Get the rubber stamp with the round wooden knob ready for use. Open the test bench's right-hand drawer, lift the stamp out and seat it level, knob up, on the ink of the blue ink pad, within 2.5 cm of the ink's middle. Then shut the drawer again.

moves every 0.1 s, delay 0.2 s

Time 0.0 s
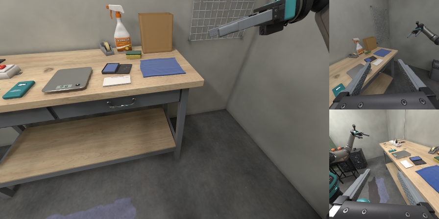C542 R529523343405532499506524597080e596544291 L396510299562521575577502436080e385549218

hold
R500503500 L500503500
R500509500e500509500 L500509500e500509500
R500518500e500518500 L500518500e500518500
R500524500e500523500 L500524500e500524500
R500527500e501524498 L500526500e501527501
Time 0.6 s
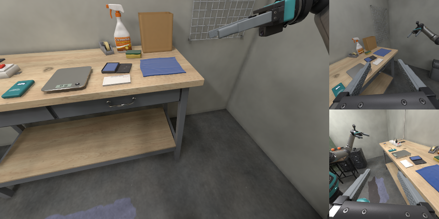C542 R529524343405532499507524597080e596545291 L396511299562521575577502436080e385549218

R500523500e500522499 L500523500e501523500
R500520500e500519500 L500520500e500519500
R500517500e500518501 L500517500e499517500
R500513500e498516503 L500513500e498513499
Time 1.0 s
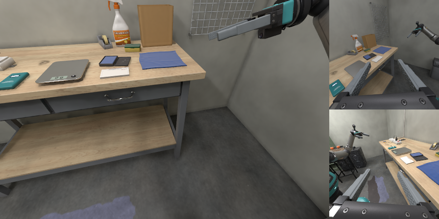C542 R529525343405532499507524597080e596545290 L396512299562521575577502436080e386550218

hold
hold
hold
hold
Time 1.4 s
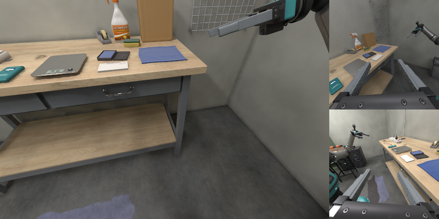C542 R529523343405532499506524597080e596544291 L396510299562521575577502436080e385548218

hold
R492507502504501497460
R483515504508501494500
R475522506511501492500
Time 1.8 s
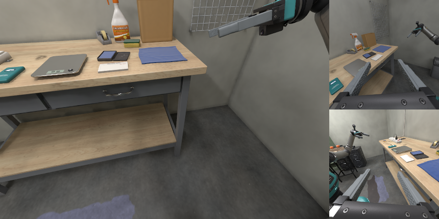C542 R528524343406534500508521597079e596545291 L396510299562521575577502436080e385549218

R471525508513502490500
R469527508514502489500
R468527508515502489500
R469527509515502490500
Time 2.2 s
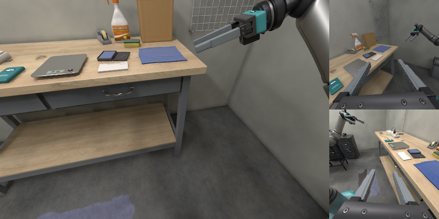C542 R516534346411546509511502599043e594547293 L396510299562521575577502436080e385549218

R470526509515503490500
R470526509515503489500
R470525508515502489500
R470525508514502489500
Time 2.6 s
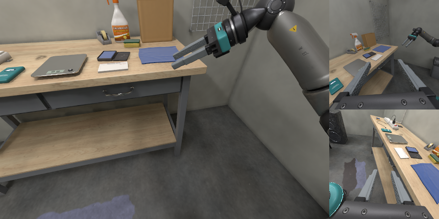C542 R503546350420556523513478597040e590550295 L396510299562521575577502436080e385549218

R470525509514503489500
R470525509515503489500
R470525509515502489500
R470525509515502489500
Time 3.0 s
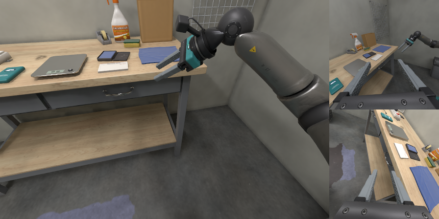C542 R490557353431561538510456589040e582553300 L396510299562521575577502436080e385549218

R470525509515502489500
R470524509515502489500
R470524510515503489500
R470524510515503490500
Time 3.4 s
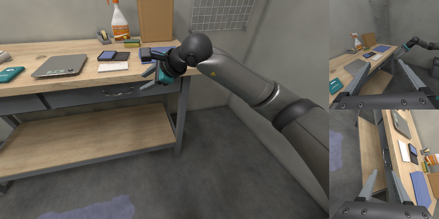C542 R477567357442562553503436577040e570557305 L396510299562521575577502436080e385549218

R470524509515502490500
R471523508515502489500
R472521507514502490500
R478516506511502492500e475500504
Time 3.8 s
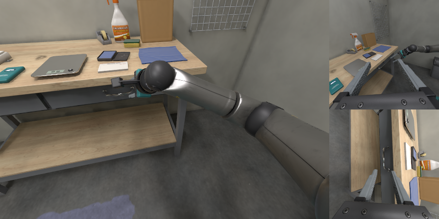C542 R464578361453556568494421561040e556562307 L396510299562521575577502436080e385549218

R484512504508501494500e485481510
R493505503e494479510
Re499490504
R501501500
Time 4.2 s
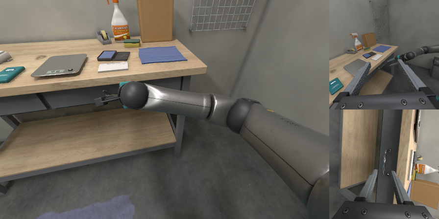C542 R456582362459551575488415551040e548558310 L396510299562521575577502436080e385549218

R500500500500500500500
hold
hold
R493508509e493497502
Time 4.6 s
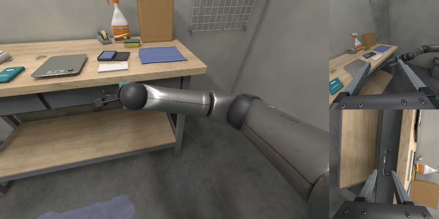C542 R457583363459551575488415551040e548558310 L396510299562521575577502436080e385549218

R485515518e483495503
R481520525e477496502
R480521527e474499500
R482520526e474501498
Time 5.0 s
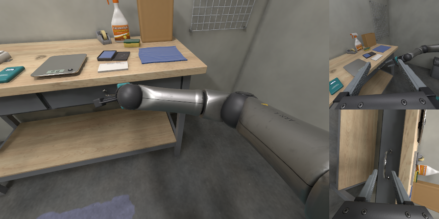C542 R451588369459552575487415551040e542556311 L396510299562521575577502436080e385549218

R485516522
R489512519
R491510516
R495505510
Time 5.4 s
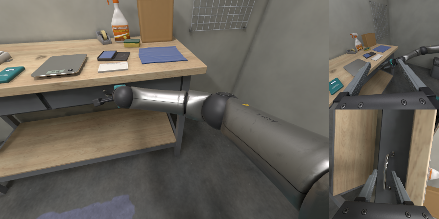C542 R445596379459552575487415551040e532557310 L396510299562521575577502436080e385549218

hold
R500500500
R500500500500500500460
hold
hold
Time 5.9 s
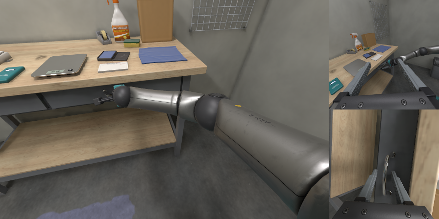C542 R444597382459552575487415551040e529557309 L396510299562521575577502436080e385549218

hold
hold
hold
hold
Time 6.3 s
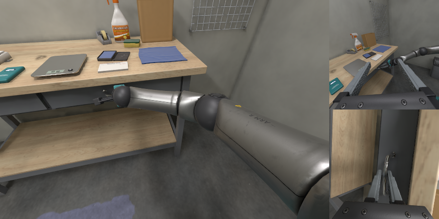C542 R444596382459551575488415551012e529556309 L396510299562521575577502436080e385549218

hold
Le500502504
Le501506510
Le502508515
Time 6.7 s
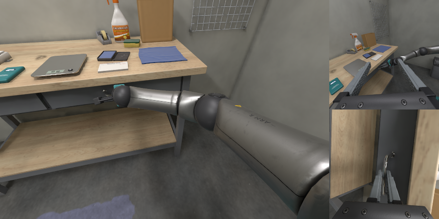C542 R443596382459551575488415551012e529556309 L396510299562521575577502436080e385549219

Le503509518
Le504510519
R501502494 L505503503498499500467e503507515
R503502485e510498503 L512507510494496500500e503505506
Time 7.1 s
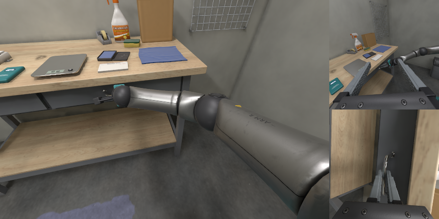C542 R443596382459551575488415551012e529556309 L396510299562521576577502436080e386553226

R505501473e515490506 L520511516491492500500
R508501461e519481509 L527514520488489499500
R509501455e516474510 L531517523486488499500
R508501456e509469509 L531518526486488500500
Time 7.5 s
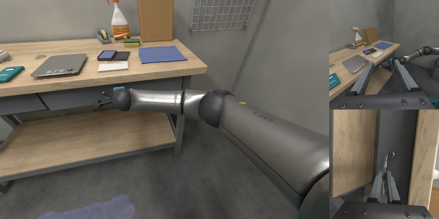C542 R446596373459551576489415551012e535553311 L403514306554530578583494445052e387554227

R508501458e503468507 L531519527486488500500
R508501457e500470505 L532519527486487500500
R508501456e495474503 L532520528486487500500
R508501456e491478501 L532521529486487501500
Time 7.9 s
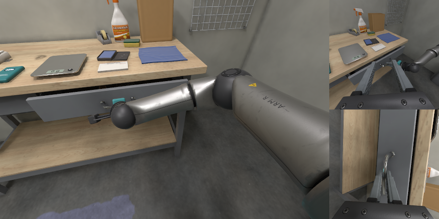C542 R450596355459551576489415551012e538541314 L417523317540547579592484464047e385546227

R509501456e489481500 L532522531486487501500
R509501456e490485500 L532523532487487502500
R508501456e488491499 L532525534487487503500
R508501456e485494498 L532525535488487504500
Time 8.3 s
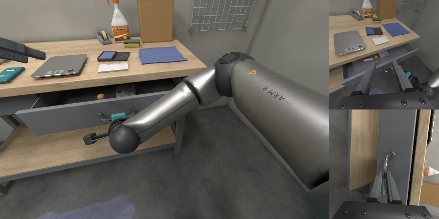C542 R454596338459551576489415551012e535534314 L430533330524564573597480486047e389544248

R508501457e486499498 L529526536490488505500
R507501460e485502497 L525527538492489506500
R506501466e485504496 L522528540493491507500
R504501474 L518528540495493508500
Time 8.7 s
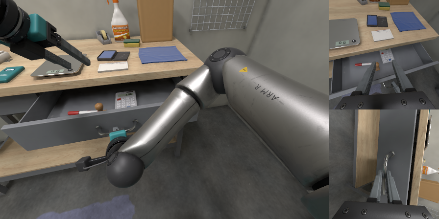C542 R458596321459551576489415551012e529534314 L442544346506575565599486506047e402542270

R502501482 L513525536497494508500
R500501490 L509519528498496507500
R499501494 L506513518499498505500
L502506509
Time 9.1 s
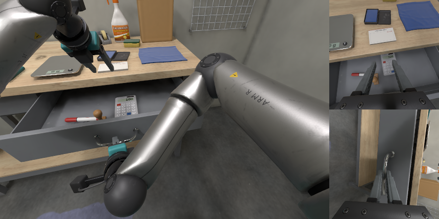C542 R460596315459551576489415551012e526535313 L449554362492579561599498515047e415541281

hold
hold
L499500499
L496504496
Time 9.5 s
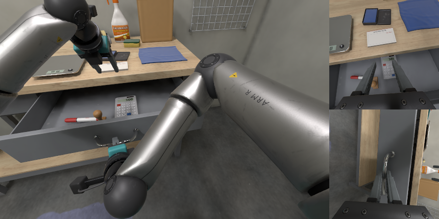C542 R460596315459551576489415551012e526535313 L449555364490579561599500516047e417541282

L490512489500498499500
L484520482500497500500
L479528476500497500500
L477533473500497500500
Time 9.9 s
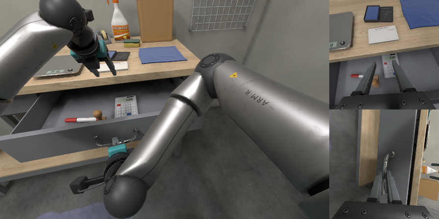C542 R460596315459551576489415551012e526535313 L446560360489579561598500518047e413544279

L476534473500497500500
L481531477500497500500
L486525483
L492516490
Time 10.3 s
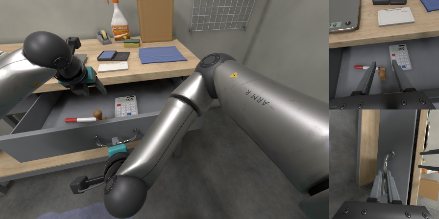C542 R460596315459551576489415552012e526535313 L436574349486579560597500522047e403553267

L496507495
hold
L500500500
hold
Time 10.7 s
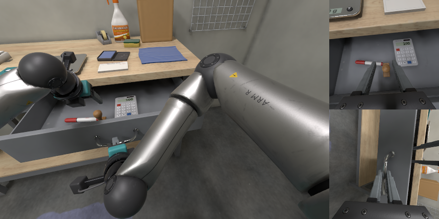C542 R460596315459551576489415552012e526535313 L434579346486579560597500523047e401555263

L500505500
L500515500
L500524500
L500527500
L501526499
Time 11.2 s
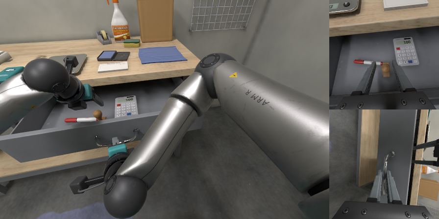C542 R460596314459551576489415552012e526535313 L435584347486579560597500523047e401557262

L501523499
L500517500
L500509500
hold
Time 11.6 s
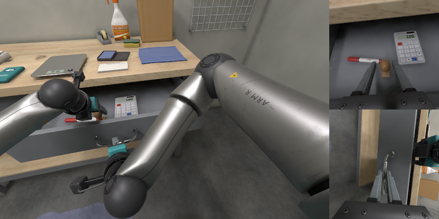C542 R460596314459551576489415552012e526535313 L435594347486579560597500523047e401561259

hold
L500501499500499501460
L500501499501499501460
L501501499501500500460
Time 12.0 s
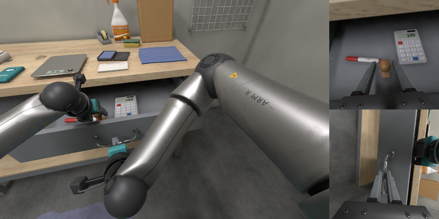C542 R460596314459551576489415552012e526535313 L435594347486579559597500523045e402561260

L501501499501500500464
hold
hold
hold
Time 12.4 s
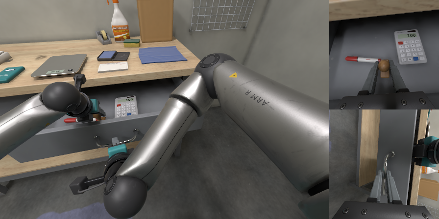C542 R460596314459551576489415552012e526535313 L435594347486579560597500523030e402561260

hold
L500488501
L500473502
R499501497500499499500 L500460505500501500500
L501455507
L501452511500502500500
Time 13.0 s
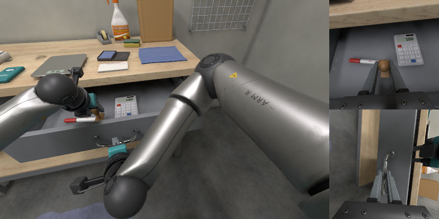C542 R460596314459551576489415551012e526536313 L435585348486579560597500523030e402558262

L502449513500502500500
L503449514500502500500
L503449516501502500500
L503453522502503500500
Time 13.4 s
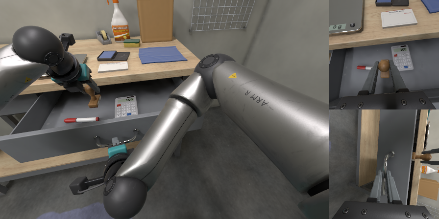C542 R460596314459551576490415551012e526536313 L436563353487579560598500520030e405547271

L504457530505503500500
L505468540509503500500
L505479548513503501500
L506492553515503502500
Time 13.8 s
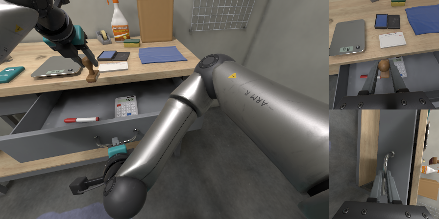C542 R460596314460551576490415551012e526536313 L437545365490575566599499516030e411537279

L506500554516503502500
L506504555517503501500
L505505554517503501500
L505506551517502501500
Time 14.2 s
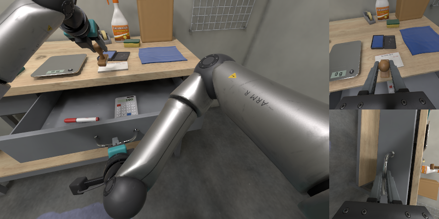C542 R460596314460551576490415551012e526536313 L440543388492559581599498511030e420538285

L504506547517502501500
L502506540516501501500
L500506534515501501500
L500505526513500501500
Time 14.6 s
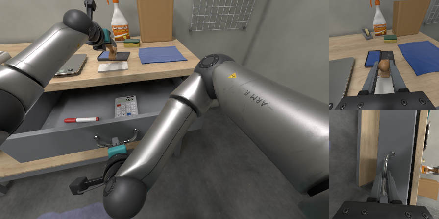C542 R460596314460551576490415551012e526536313 L441545409494538592600497508030e431540289

L500504518510500501500
L500503509
L499501503502500500500
hold
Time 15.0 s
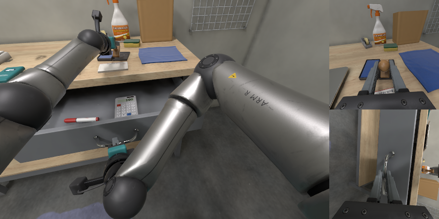C542 R460596314460551576490415551012e526536313 L441546417494525597600498507030e440539292

hold
L499504503502500500500
L498508506503500500500
L499508501
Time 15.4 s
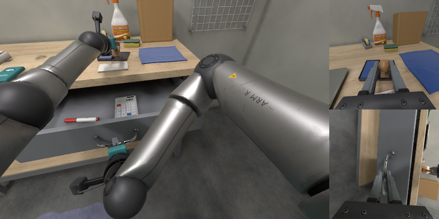C542 R460596314460551576490415551012e526536313 L441546418494524597600497507030e441539292

L500504494501500500500
L501502487
L503501484
L502499483501500500500
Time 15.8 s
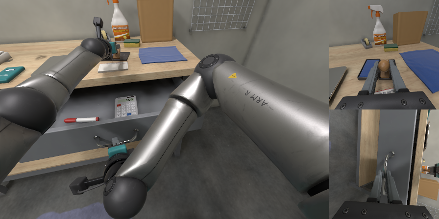C542 R460596314459551576490415551012e526536313 L441549416494522597600497507030e437544291

L503497484e478507491
L503497484e475496491
L504498484e475487492
L504499484500500500500e477482493
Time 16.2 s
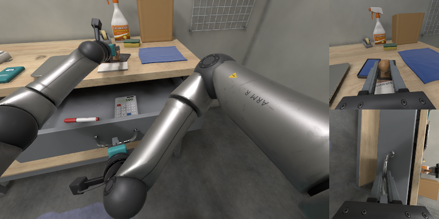C542 R460596314459551576490415551012e526536313 L443548409494521598600497507030e427547286

L504498486e481479494
L501500491e488485496
L500500497e496492499
hold
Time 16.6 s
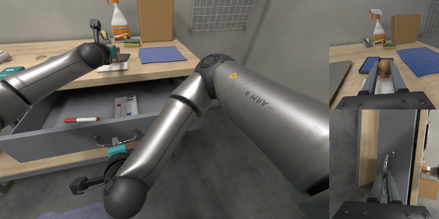C542 R460596314459551576490415551012e526536313 L444549403494521598600497507030e419540284

hold
L498496507
L495494514
L494496519
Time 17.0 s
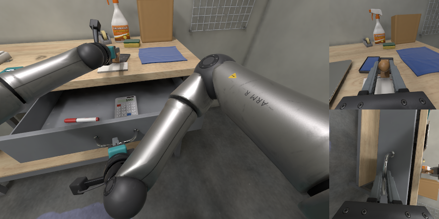C542 R460596314459551576490415551012e526536313 L444549404494522597600497507030e420540284

L494500518
L496506512
L498509504
L500508497
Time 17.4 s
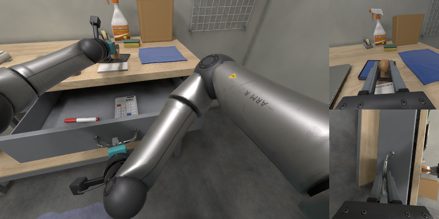C542 R460596314460551576490415551012e526536313 L442548411494521598600497507030e427538288

L501504492
L502502488
L504501486e486501493
L506499487500500500500e487485495
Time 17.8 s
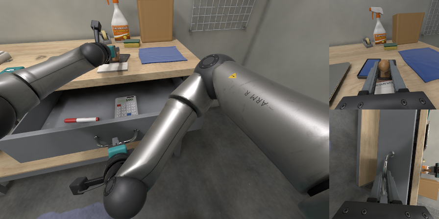C542 R460596314459551576490415551012e526536313 L442550408494521598600497507030e424540286

L504500488e488470496
L500501492e492477497
hold
L499501500499500500500
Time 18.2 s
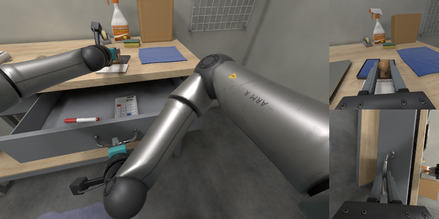C542 R460596314459551576490415551012e526536313 L443551404494521598600497507030e419533284

hold
hold
L499489500
L497479500498500500500
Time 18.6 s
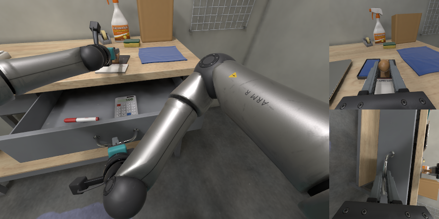C542 R460596314459551576490415551012e526535313 L443551404494521597600497507030e419532284

L492480496492499500500
L485490489487499499500
L482497485484499499500e494470492
L481501483482499499500e496473492
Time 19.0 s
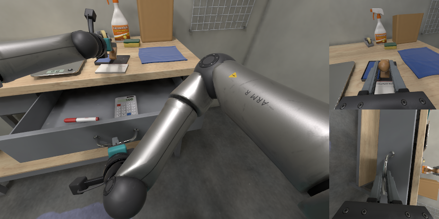C542 R460596314459551576490415551012e526535313 L440544402493531595600497508030e418523283

L481502482481498499500e498479493
L481503481481498498500e500485496
L482502481482498498500
L482502481482499498500
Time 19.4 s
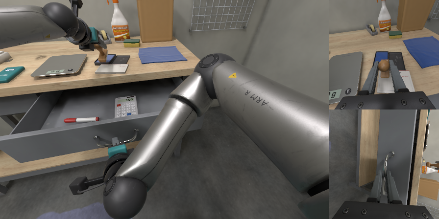C542 R460596314459551576490415551012e526536313 L431545394491555583599498512030e417514280

L482506481482499499500
L483509483484499499500
L486513486488499499500
L489516490492499499500
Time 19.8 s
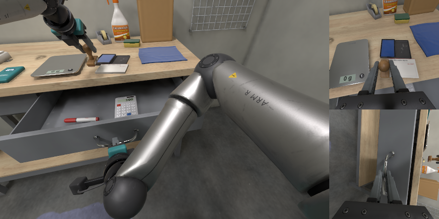C542 R460596314459551576490415551012e526536313 L423547386491574566599499514030e418512281

L494511495496499500500
L498504498
hold
hold
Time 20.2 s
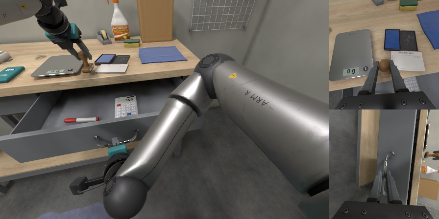C542 R460596314459551576490415551012e526536313 L420552384491579560599500515030e418513281

L499504500
L498508500
L497511499
L497509499500500500520
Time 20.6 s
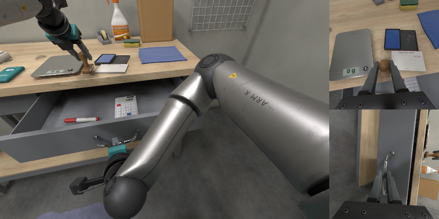C542 R460596314459551576490415551012e526536313 L420553384491579560599500516030e418514281

L497506499
hold
hold
L500500500
